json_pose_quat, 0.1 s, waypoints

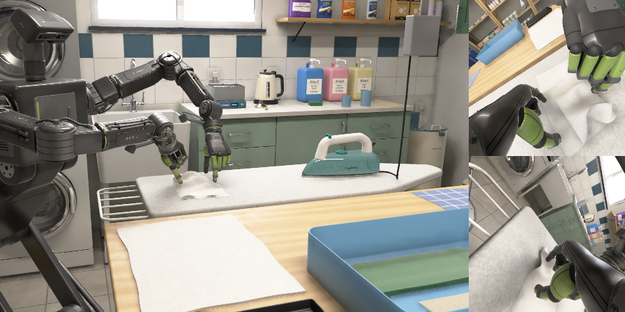R 443 159 39, 28 27 -92, -64 77 3, 35, tips 15 13 124, 15 81 125, 6 44 74, -10 40 66, -21 39 59. L 500 267 27, -12 -3 -99, -76 65 7, 48, tips 15 -4 124, 15 -91 125, 7 -43 74, -10 -40 66, -21 -39 60. Camera 1248 -1046 462, -44 87 -24, 89 45 1
{"right": {"position": [0.443, 0.159, 0.039], "rotation": [0.184, -0.332, 0.922, 0.082], "gripper": 0.035, "thumb": [0.015, 0.013, 0.124], "index": [0.015, 0.081, 0.125], "middle": [0.006, 0.044, 0.074], "ring": [-0.010, 0.040, 0.066], "little": [-0.021, 0.039, 0.059]}, "left": {"position": [0.500, 0.267, 0.027], "rotation": [0.059, 0.417, -0.907, -0.011], "gripper": 0.048, "thumb": [0.015, -0.004, 0.124], "index": [0.015, -0.091, 0.125], "middle": [0.007, -0.043, 0.074], "ring": [-0.010, -0.040, 0.066], "little": [-0.021, -0.039, 0.060]}}

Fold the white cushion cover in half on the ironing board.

{"right": {"position": [0.441, 0.161, 0.034], "rotation": [0.181, -0.317, 0.927, 0.088], "gripper": 0.038, "thumb": [0.015, 0.011, 0.124], "index": [0.015, 0.082, 0.125], "middle": [0.006, 0.043, 0.074], "ring": [-0.010, 0.041, 0.066]}, "left": {"position": [0.518, 0.250, 0.026], "rotation": [0.013, 0.416, -0.909, -0.029], "gripper": 0.047, "index": [0.015, -0.090, 0.125], "middle": [0.006, -0.043, 0.075], "ring": [-0.010, -0.041, 0.066]}}
